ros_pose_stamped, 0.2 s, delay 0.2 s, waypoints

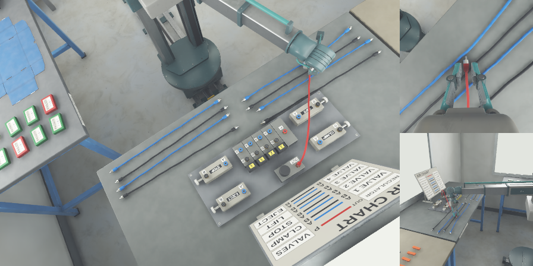R 764 296 28, -33 31 -89, 67 74 1, 21. Base. Camera 1158 -243 1066, -36 1 -93, 51 84 -19
pose: {position: {x: 0.7642, y: 0.2956, z: 0.0284}, orientation: {x: -0.351, y: -0.907, z: -0.086, w: 0.215}}
gripper: {position: 0.0209}
base: {forward: 0.0000, left: 0.0000, turn_left: 0.000}

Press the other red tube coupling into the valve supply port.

pose: {position: {x: 0.7953, y: 0.2665, z: 0.0530}, orientation: {x: -0.349, y: -0.907, z: -0.085, w: 0.218}}
base: {forward: -0.0005, left: 0.0000, turn_left: 0.000}
